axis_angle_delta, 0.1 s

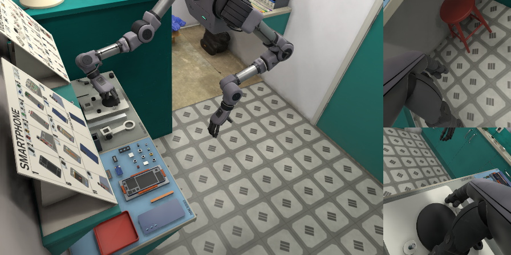R 546 -74 895, 0 0 -100, -50 87 -1, 94, tips 15 -7 124, 25 101 126, 5 104 125, -12 42 57, -28 40 52. L 82 305 826, -33 10 -94, -94 8 34, 96, tips 15 12 123, 26 -105 124, 5 -106 125, -16 -106 122, -40 -102 103. Base. Camera 728 1058 1857, -36 -58 -73, -88 48 5

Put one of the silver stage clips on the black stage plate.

right position: 0.0 0.0 1.6; gripper: 9.6; thumb: 0.0 -0.5 -0.1; index: 0.1 0.4 -0.2; middle: 0.0 0.2 0.0; ring: 0.0 -0.1 0.5; little: 0.0 -0.1 0.4
left position: 0.0 0.0 0.0
